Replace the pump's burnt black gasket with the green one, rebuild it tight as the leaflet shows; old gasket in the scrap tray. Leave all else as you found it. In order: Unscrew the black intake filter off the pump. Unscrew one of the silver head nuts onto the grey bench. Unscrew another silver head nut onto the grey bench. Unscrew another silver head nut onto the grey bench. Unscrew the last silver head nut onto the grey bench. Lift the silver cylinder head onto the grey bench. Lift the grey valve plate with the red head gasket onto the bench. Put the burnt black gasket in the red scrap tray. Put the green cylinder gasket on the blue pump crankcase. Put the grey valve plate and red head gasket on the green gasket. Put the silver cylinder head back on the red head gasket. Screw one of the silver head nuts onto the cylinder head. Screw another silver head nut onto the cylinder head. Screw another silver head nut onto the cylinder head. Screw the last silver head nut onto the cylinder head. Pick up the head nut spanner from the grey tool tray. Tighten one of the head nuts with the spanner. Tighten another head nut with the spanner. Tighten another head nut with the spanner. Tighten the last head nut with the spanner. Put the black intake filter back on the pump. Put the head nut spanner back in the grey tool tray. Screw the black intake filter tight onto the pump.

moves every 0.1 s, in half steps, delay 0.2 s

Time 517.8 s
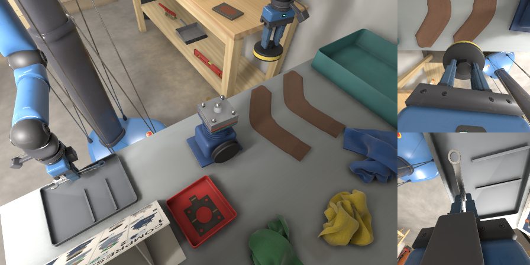C555 R401671327501600500548500412013e367616399 L564624430500600500407500463036e491577461

R498518501
R496536501500498500500
R497538499
R500534500
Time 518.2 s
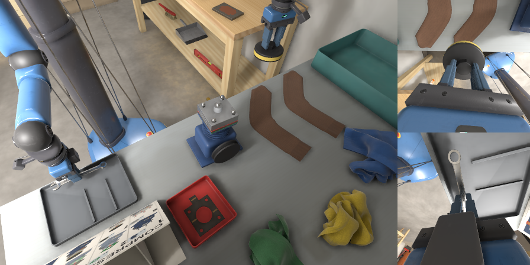C555 R401675327500600500549500413013e367616399 L564624430500600500407500463036e492577461

R500526500
R500518500
R500508500
hold
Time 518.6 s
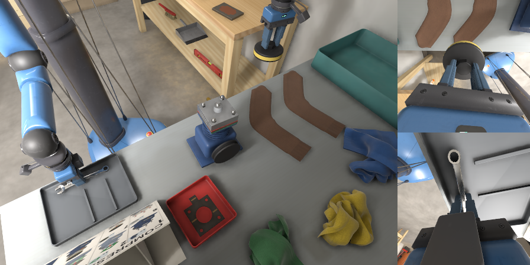C555 R401681326501600500549500413013e367616399 L564624430500600500407500463036e492577461

hold
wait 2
R501500502
hold
hold
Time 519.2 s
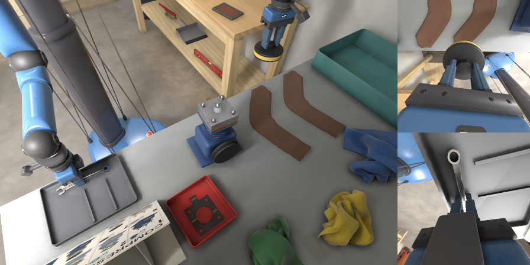C555 R401682327501600500549500413013e367616399 L564624430500600500407500463036e492577461

R500500500
hold
R500500500500500500517
hold
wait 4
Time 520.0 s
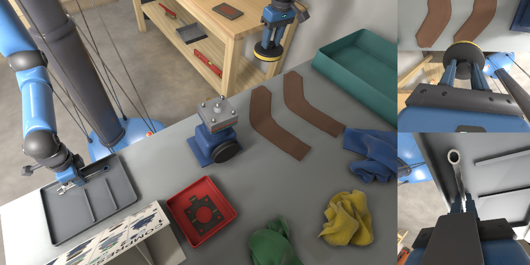C555 R401682327501600500549500413024e367616399 L564624430500600500407500463036e492577461

hold
hold
R500458500500500500510 L474490464
R500416500501500502520 L449482429
R497402499 L439480418503500501500
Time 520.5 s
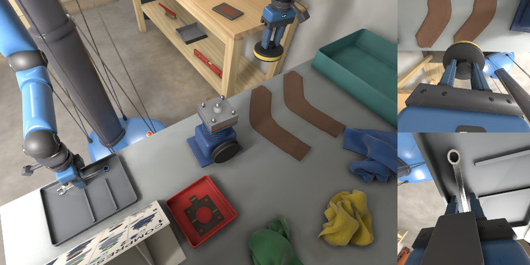C555 R401678327501600500549500413030e367616399 L562623427500600499407500463036e490578460

R499402498500500500526 L438480419
R499404498497500499500 L439480418
R500410500497500499500 L442480418501498502500
R501444502 L440480420
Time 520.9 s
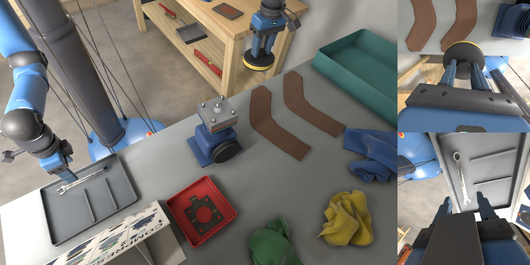C555 R401656326500600499549499413060e368616398 L548619408500600501407500463036e484580450

L440480420503500501500
R500498500 L442480418
L442480418501500502500
L440480420
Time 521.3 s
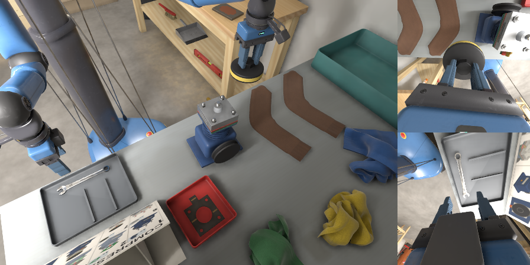C555 R401649327500600498549498413060e369616396 L536615390499600503407500462036e479576440

L440478420
L440480420500500500500
L442482423503498501500
L455490439
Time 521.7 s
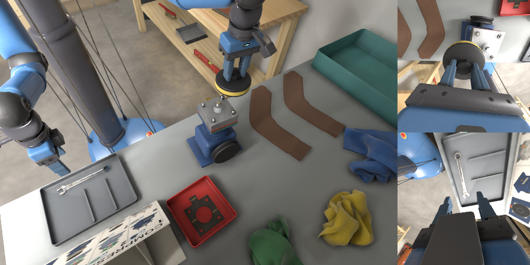C555 R401649327500600499549499413060e369616396 L522611372498600504407500462036e473570430

L470500458
L484504479
hold
hold
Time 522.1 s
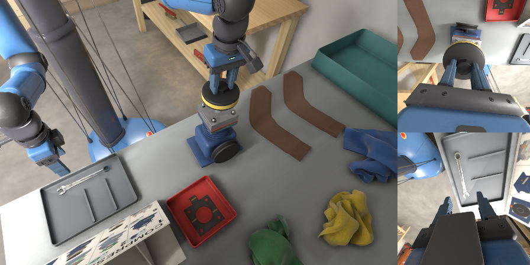C555 R401649326500600499549499413060e369616396 L515610361498600505408500462036e470564423

hold
hold
hold
hold
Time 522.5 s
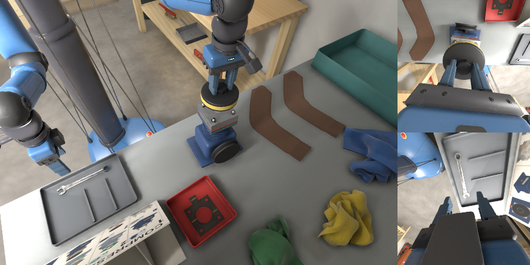C555 R401649327500600498549499413060e369616396 L515610362498600504408500462036e470564424

hold
R500498500 L500500500
L503500501
hold
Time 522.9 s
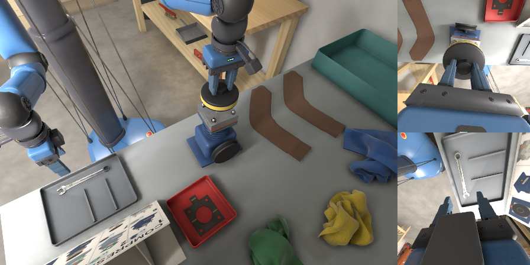C555 R401649326500600499549499413060e369616396 L515610361498600504408500462036e470564424

hold
hold
L498500501
L497504502
L498506501
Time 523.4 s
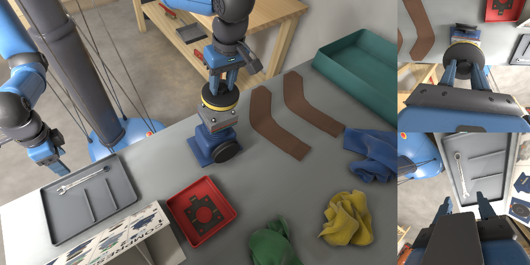C555 R401649326500600499549499413060e369616396 L515611361498600504408500462036e471564424

L498508501
L498510501
L500510500
L500506500
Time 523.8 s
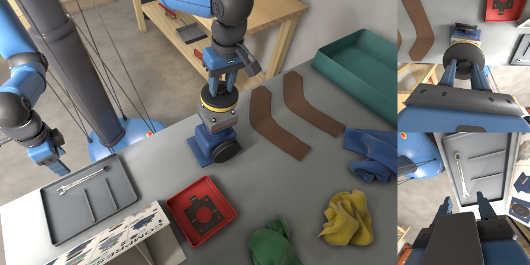C555 R401649326500600499549499413060e369616396 L515613362498600504408500462036e470565424

hold
hold
hold
L501500502500546500500
L500500500500594500500
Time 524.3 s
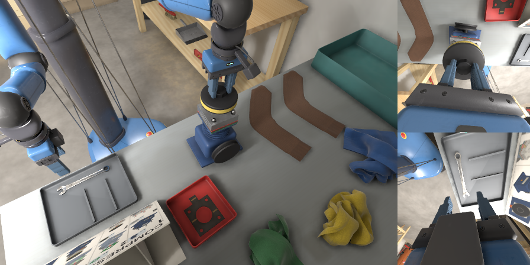C555 R401649326500600499549499413060e369616396 L515613362498600504408500462036e470565424

L500500500500608500500
L500500500500608500500
L500500500500608500500
L501500502500608500500
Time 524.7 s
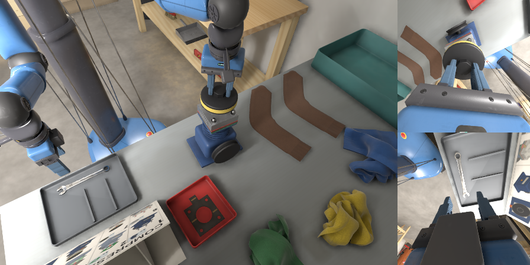C555 R401649326500600499549499413060e369616396 L514613362502600505407500537036e469567424

L501500502500608500500
L499500503500606500500
L499500503500606500500
L501500502500608500500
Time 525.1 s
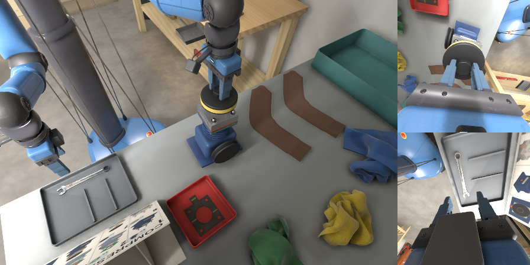C555 R401649326500600499549499413060e369616396 L514613362505600502465500594036e467571426

L501500502500608500500
L501500502500608500500
L502500503500608500500
L502500503500608500500
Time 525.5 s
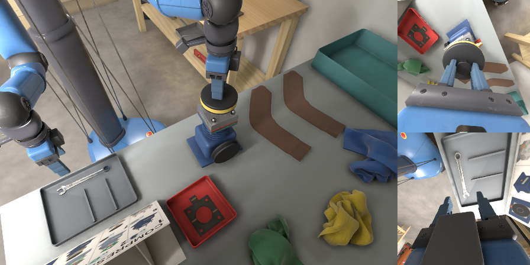C555 R401649326500600499549499413060e369616396 L514614362504600498546500589036e467573427

L502500503500608500500
L502500503500608500500
L501500502500608500500
L501500502500608500500
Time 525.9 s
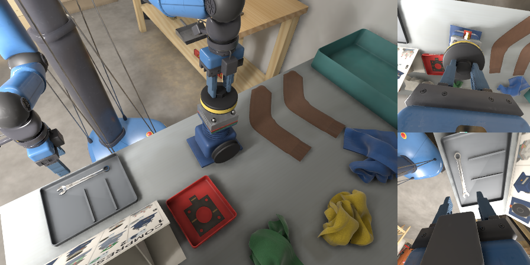C555 R401649326500600499549499413060e369616396 L514614362501600495597500526036e468574428

L503500501500608500500
L503500501500608500500
L503500501500608500500
L503500501500608500500
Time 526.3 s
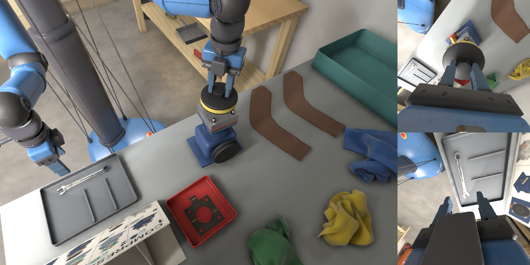C555 R401649326500600499549499413060e369616396 L515614362497600496584500445036e470571428

L503500501500608500500
L503500501500608500500
L503500501500608500500
L503500501500606500500
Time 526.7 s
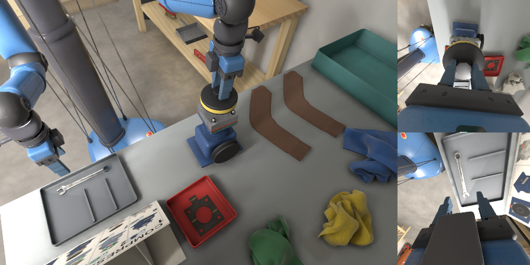C555 R401649326500600499549499413060e369616396 L515614362495600499515500401036e471568426

L502500499499606498500
L502500499499600498500
L503500501500562500500
L503500501500522500500
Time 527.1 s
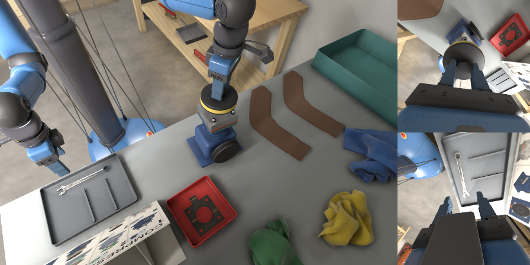C555 R401649326500600499549499413060e369616396 L515614362496600503440500420036e471565424

hold
hold
L503500501499498498512
hold
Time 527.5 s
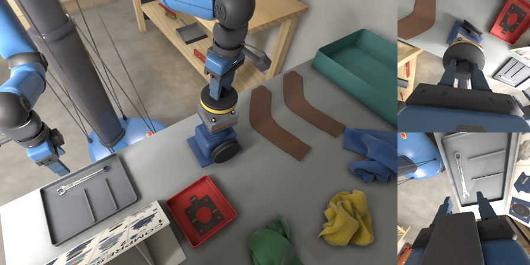C555 R401649326500600499549499413060e369616396 L515614362496600504432500427036e471565424

hold
L501500502500500500500
L498500501500492500500
L497500499501454497500
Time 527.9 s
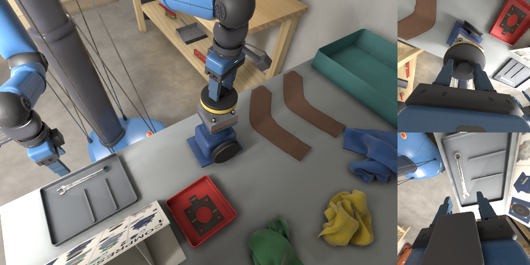C555 R401649326500600499549499413060e369616396 L515614362496600503432500427048e471565424

L497500499501412494500
L498498501499394496500
L498498501499392496500
L498500501499392496500
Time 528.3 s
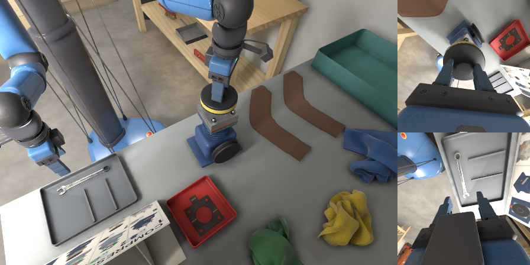C555 R401649326500600499549499413060e369616396 L515614362498600502482501402048e470567425

L498500501498392497500
L500498500499392498500
L500498500500392500500
L498500501500392500500
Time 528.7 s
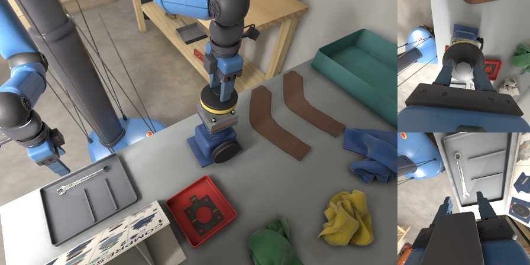C555 R401649326500600499549499413060e369616396 L515614362500600500561500421048e469570426

L498500501500392500500
L500500500500392500500
L501500502500392500500
L501500502501392502500
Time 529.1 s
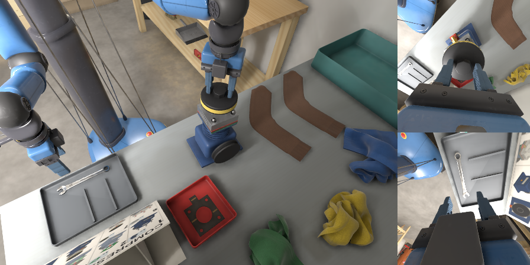C555 R401649326500600499549499413060e369616396 L515614362500600500600500492048e469570426

L500498500501390502500
L500498500500392500500
L498500501500392500500
L498500501500392500500
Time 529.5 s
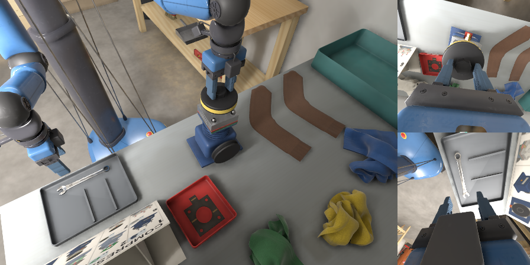C555 R401649326500600499549499413060e369616396 L515614362500600500573500569048e469570426

L500498500500392500500
L500498500500392500500
L500500500500392500500
L500500500500392500500
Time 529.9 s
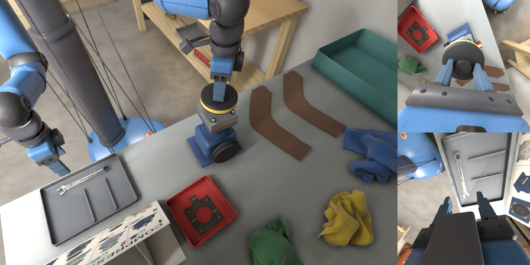C555 R401649326500600499549499413060e369616396 L515614362500600500498500600048e469570426

L500500500500392500500
L500498500500392500500
L498498501500392500500
L498500501500390500500
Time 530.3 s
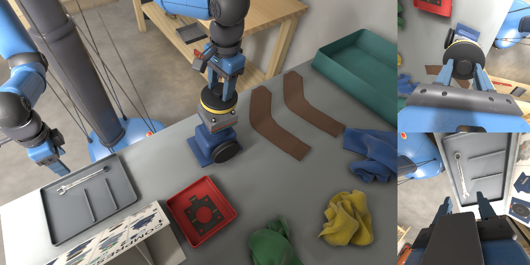C555 R401649326500600499549499413060e369616396 L515614362500600500424500565048e469569426

L500500500500390500500
L500500500500392500500
L500498500500400500460
L500500500500438500460
